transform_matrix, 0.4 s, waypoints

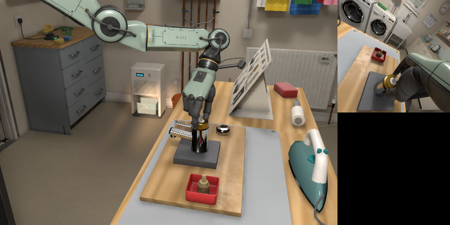R 681 -44 148, 0 0 -100, -61 -80 0, 29, tips 20 23 149, 19 88 150, 8 54 75, -13 52 68. Base. Camera 521 -963 607, 6 91 -42, 100 -6 0
matrix: 0.796 -0.605 -0.002 0.681 -0.605 -0.796 0.001 -0.044 -0.002 0.000 -1.000 0.148; gripper: 0.029; thumb: 0.020 0.023 0.149; index: 0.019 0.088 0.150; middle: 0.008 0.054 0.075; ring: -0.013 0.052 0.068
base: 0.000 0.000 0.000

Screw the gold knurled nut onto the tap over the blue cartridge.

matrix: 0.922 -0.388 -0.003 0.681 -0.388 -0.922 0.002 -0.044 -0.004 -0.001 -1.000 0.148; gripper: 0.032; thumb: 0.020 0.020 0.149; index: 0.020 0.092 0.150; middle: 0.008 0.054 0.076
